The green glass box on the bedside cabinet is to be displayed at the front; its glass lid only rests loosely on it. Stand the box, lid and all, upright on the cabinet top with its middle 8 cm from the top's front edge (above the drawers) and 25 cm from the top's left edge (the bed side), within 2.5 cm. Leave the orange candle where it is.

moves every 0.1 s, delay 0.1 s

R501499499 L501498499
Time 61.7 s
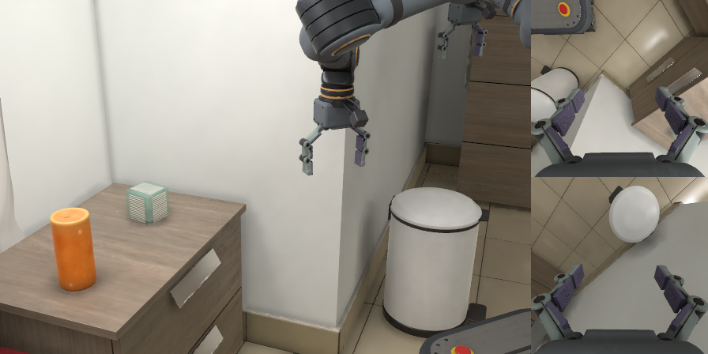C522 R634582668500600500409500460106e666546596 L537612538500600500409500460106e528527462

L497497501
L491496504501498501500
L481493511502496502500
L471489519504494502500
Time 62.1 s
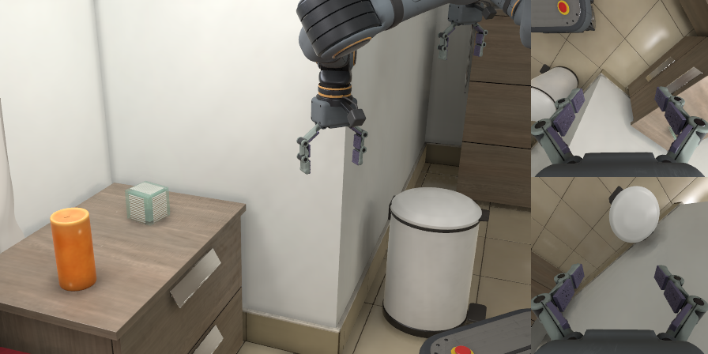C522 R634582668500600500409500460106e666546596 L535611539500600500409500458106e528528462

L461484526506493503500
L453482529507491504500
L449480530508491505500
L448479528508490505500
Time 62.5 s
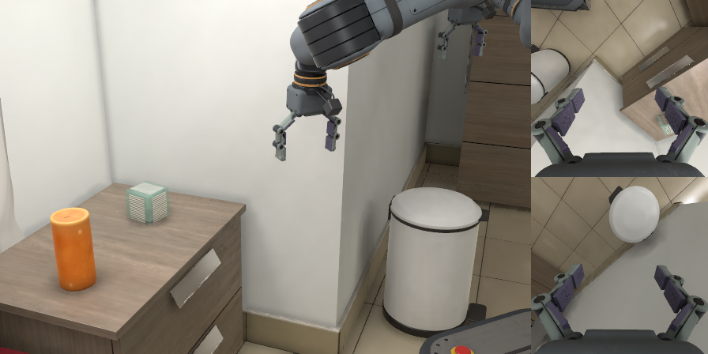C522 R634582668500600500409500459106e666546596 L521606548496600507413500450106e529532464

L447476527509490506500
L447475527510490507500
L446474527511490509500
L446474526511490509500
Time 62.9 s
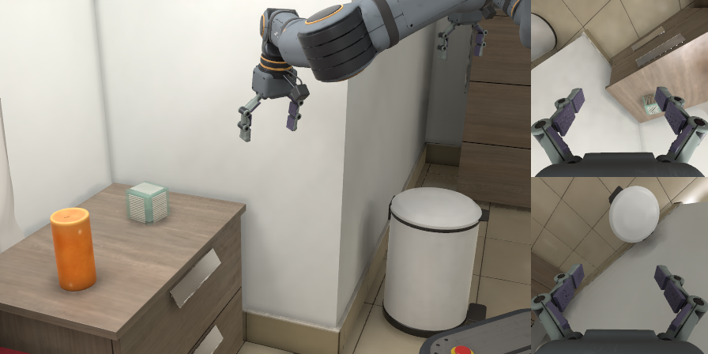C522 R634582668500600500409500459106e666546596 L502599557489598516420501440106e529537469

L446473525511490510500
L446473526511491511500
L446472526511491512500
L445472526512491513500
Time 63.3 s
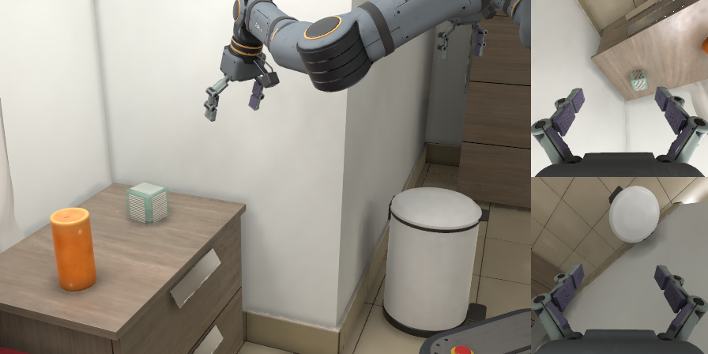C522 R634582668500600500409500459106e666546596 L483590567477594526427501432106e529542476

L445471524512490514500
L445470523512490515500
L445469523512491515500
L445468523513491516500
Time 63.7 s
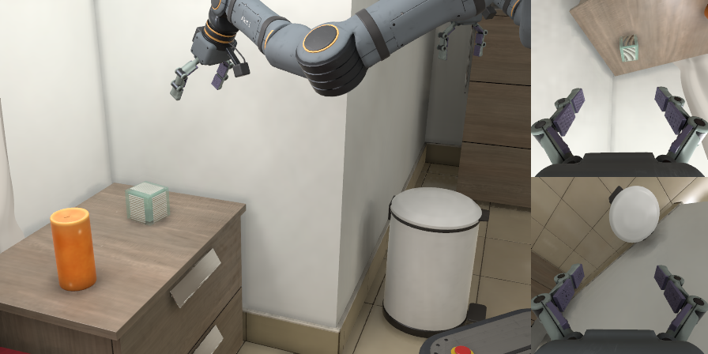C522 R634582668500600500409500459106e666546596 L464580575460585535435500424106e529546486

L447469523512491516500
L452471523512492516500
L461476520509493514500
L472482515507495512500
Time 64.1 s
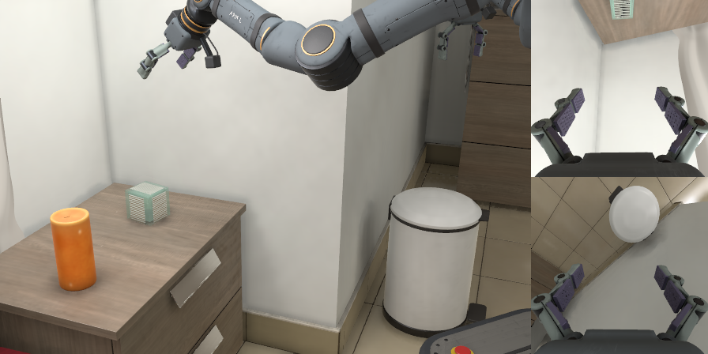C522 R634582668500600500409500459106e666546596 L445571583443572541442501418106e530547498

L484488509504497508500
L493493504
hold
hold
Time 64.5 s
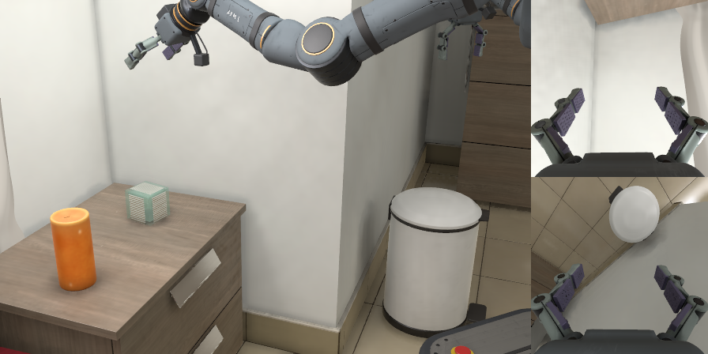C522 R634582668500600500409500459106e666546596 L439567586436565542445500416106e530547505

L501498499
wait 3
L502497498
L502496498
hold
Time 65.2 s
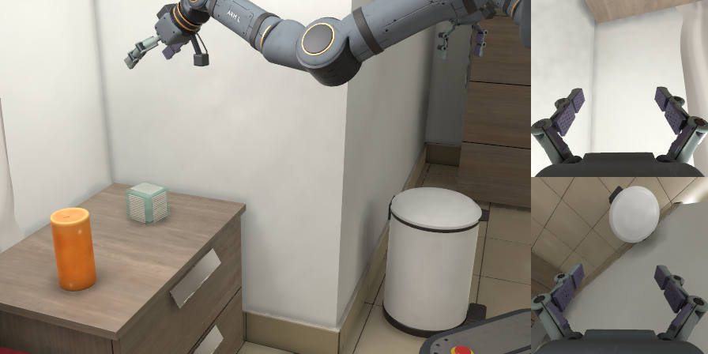C522 R634582668500600500409500460106e666546596 L439567586436565542445500416106e530547505

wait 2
R501500500 L501499499
R501503499e500502501 L502502499e501504502
R501507499e500506501 L502507499e501509502
R501512499e500512501 L502512499e501515502
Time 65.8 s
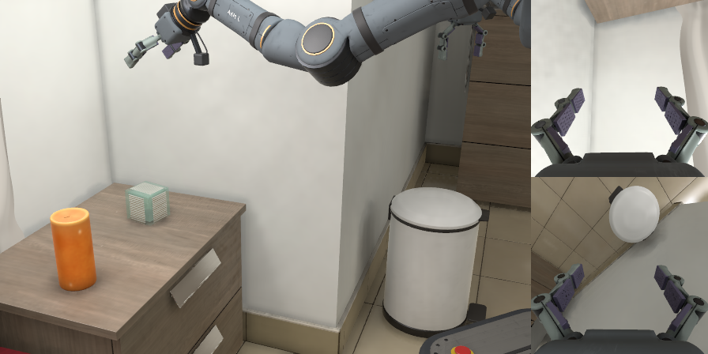C522 R634582668500600500409500459106e666546596 L439567586436565542445500416106e530547504

R501517500e500516501 L501516500e501519503
R501522500e500521501 L501521500e501523503
R501527499e500524501 L501525500e501526503
R501531499e500526500 L501530499e502528502
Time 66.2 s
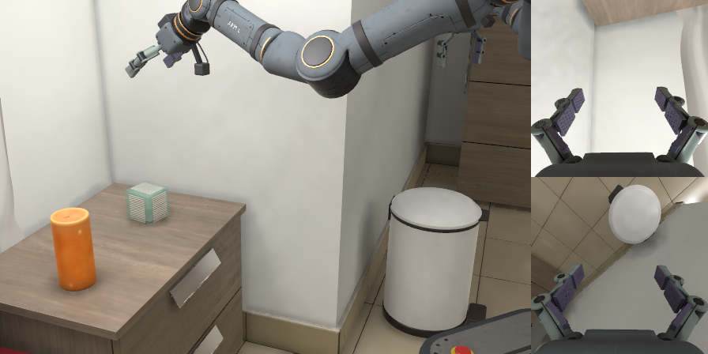C522 R634588668500600500409500459106e666552596 L439573586436565542445500416106e530553504

R501530499e500526500 L501530499e502528502
R501529499e500526500 L501529499e502528502
R501526499e500525501 L501525499e501527502
R502525499e500525501 L502524499e501527502
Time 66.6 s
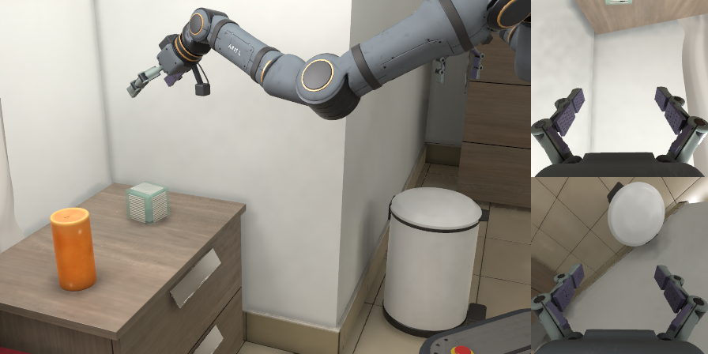C522 R634599668500600500409500460106e666562596 L439584586436565542445500416106e530563504

R501525500e500524501 L501524499e501527502
R501526500e500525501 L501525500e501527502
R501527499e500525501 L501526500e501528503
R501525499e500525501 L501524500e501527502
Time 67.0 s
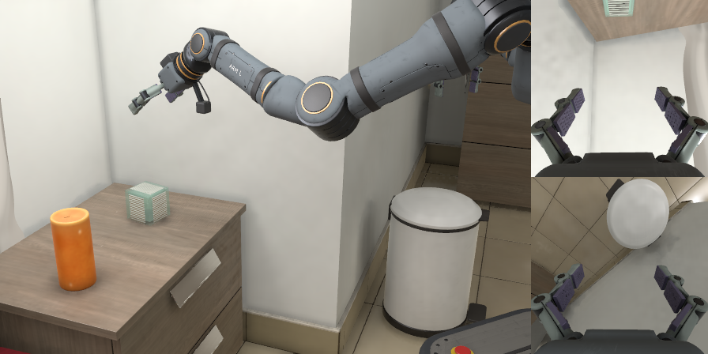C522 R634609668500600500409500459106e666571596 L439593586436564542445500416106e530572504

R501525499e500525501 L501524499e501527502
R501526499e500525501 L501525499e501527502
R501526499e500525501 L501525499e501527502
R501526499e500525501 L501526500e501527502
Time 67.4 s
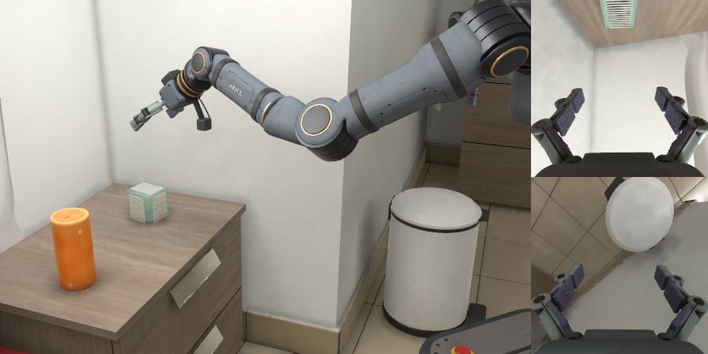C522 R634618668500600500409500459106e666581596 L439602586436564542445500416106e530582504

R501524500e500524501 L501523500e501527502
R501525500e500525501 L501524499e501527502
R501525500e500525501 L501524499e501527501
R501526499e500525501 L501525499e501527501
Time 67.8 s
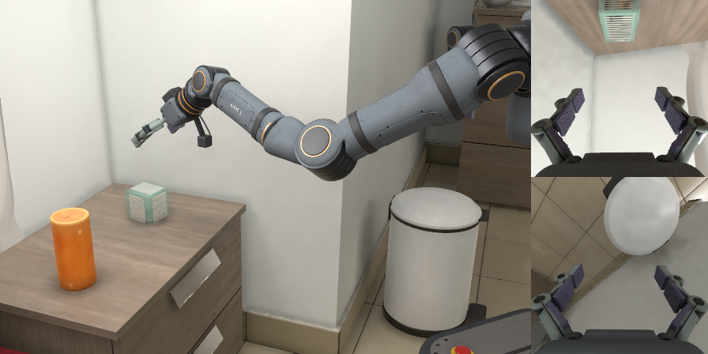C522 R634627668500600500409500459106e666590596 L439612586436564542445500416106e530591504

R501525499e500525501 L501524500e501527502
R501526499e500525501 L501525500e501527502
R501526499e500525501 L501525500e501527502
R501525499e500525501 L501525499e501527501
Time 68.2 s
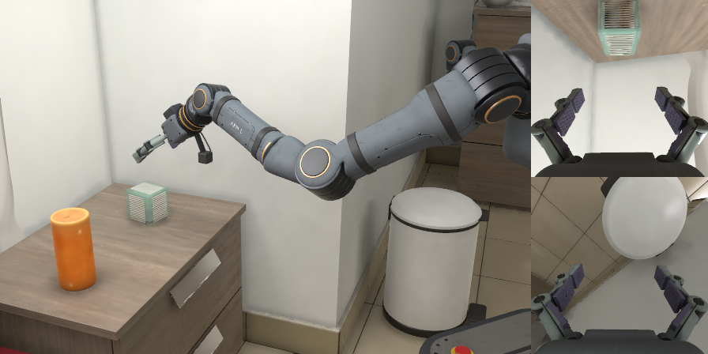C522 R634637668500600500409500459106e666599596 L439621586436564542445500416106e530600504

R501525499e500525501 L501525499e501527501
R501525500e500525501 L501525499e501527501
R500526500e499525501 L501524500e501527502
R500523500e499525501 L501522500e500527502
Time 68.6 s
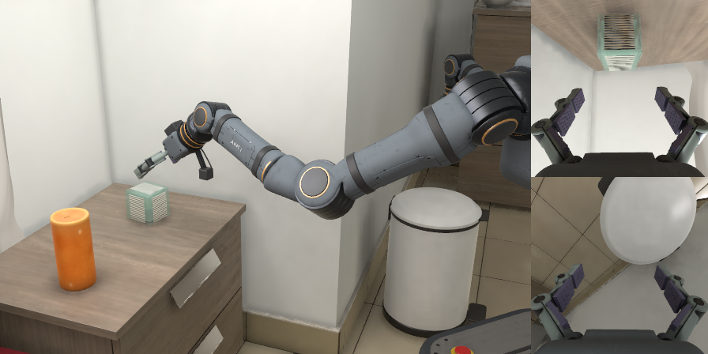C522 R634646668500600500409500459106e666609596 L439630586436564542445500416106e530610504

R500519499e499524502 L501518500e500525502
R501514499e499518501 L501513499e500520501
R501509499e500511501 L501508499e500512501
R501504500
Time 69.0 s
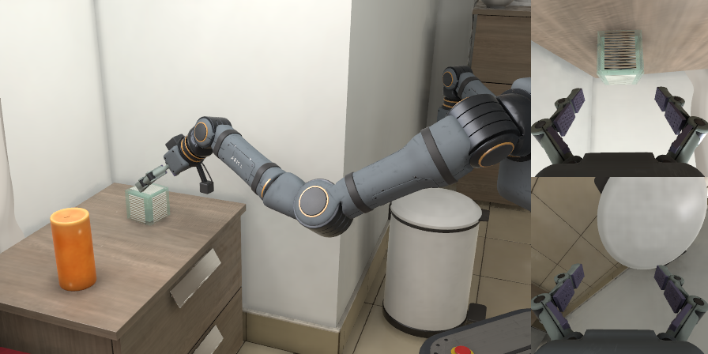C522 R634653668500600500409500460106e666618596 L439638586436565542445500416106e530618504

hold
hold
hold
L499503501
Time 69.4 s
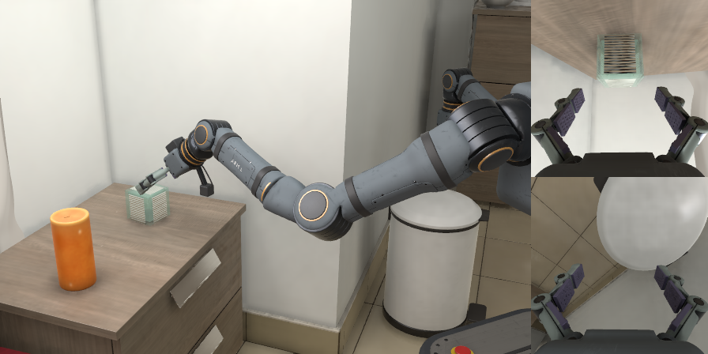C522 R634655668500600500409500459106e666618596 L439639586436565542445500416106e530620504

L497509502501499501500
L493519505
L489527507
L487531509
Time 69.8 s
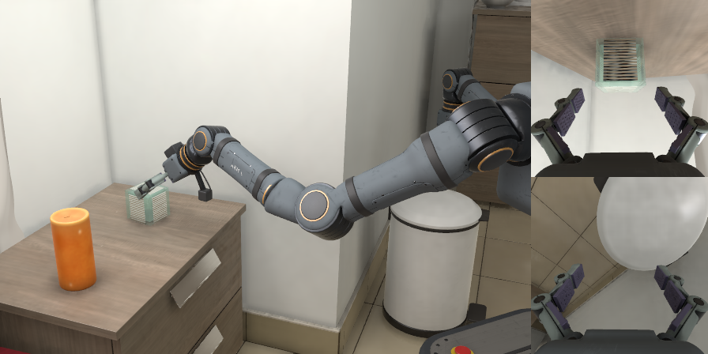C522 R634655668500600500409500459106e666619596 L437643587435564542446500416106e531620506

L487531509
L491524507
L494516504
L498507502
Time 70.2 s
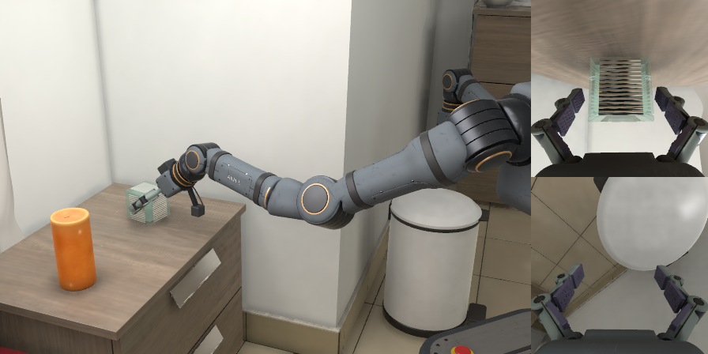C522 R634655668500600500409500459106e666619596 L433654590435564542446500416106e532619514

hold
L501499500
L501499499500500500460
L501499499500500500460
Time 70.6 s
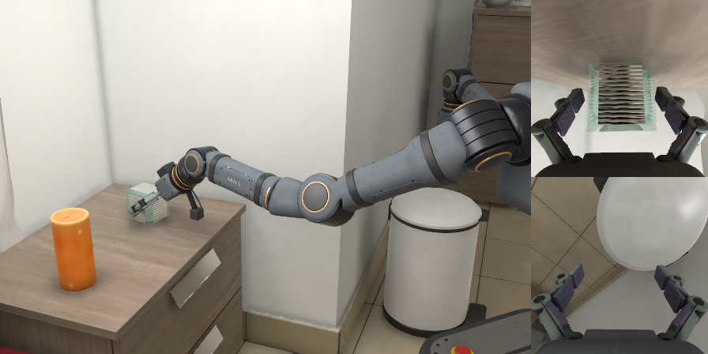C522 R634655668500600500409500459106e666619596 L432655591435564542446500416106e533619516

L501498499500500500460
L501498500
L501498500500500500460
L501498500500500500460
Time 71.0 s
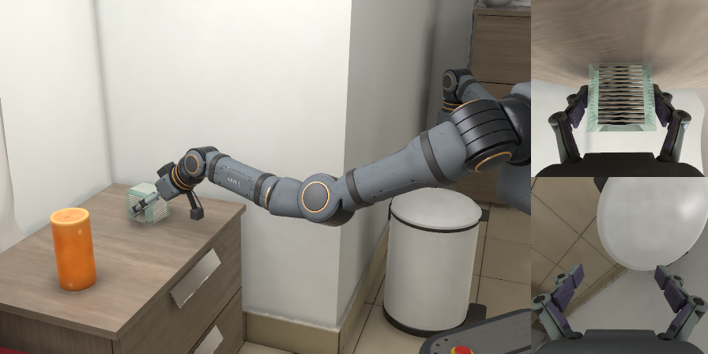C522 R634655668500600500409500460106e666619596 L432655591435564542446500416081e533619516

L501498500500500500460
L501499499500500500490
L501498499500500500490
L501495499500500500490
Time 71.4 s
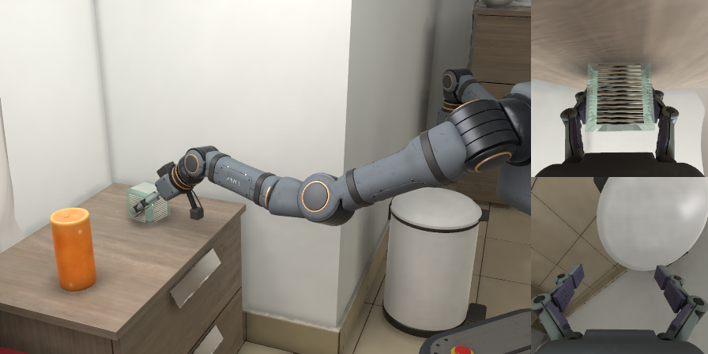C522 R634655668500600500409500459106e666619596 L432655591435564542446500416072e533619516

L501490499
L500482499
L500473499
L500474499
